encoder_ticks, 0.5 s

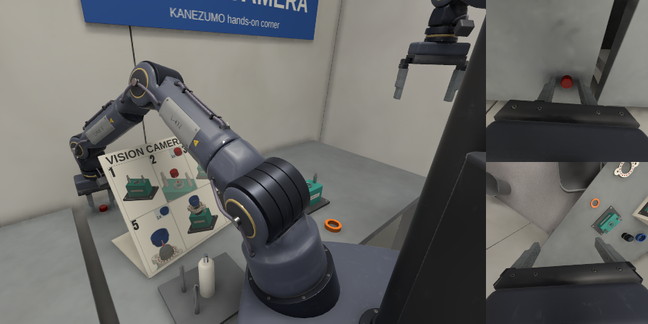R joints -11 12 15 80 -21 97 25, 413 -167 397, 0 0 -100, 0 100 0, 110. L joints 48 49 -33 61 26 50 -35, 320 731 19, 10 10 -99, -69 72 0, 44. Torso joints 575. Base. Camera -292 197 486, 91 12 -40, 14 -99 3
1917,2189,2218,2953,1807,3154,2336,110,2593,2603,1669,2744,2339,2620,1652,44,575,0,0,2048

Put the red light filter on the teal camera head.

1917,2189,2218,2953,1807,3155,2336,110,2595,2604,1671,2740,2340,2624,1652,0,575,0,0,2048
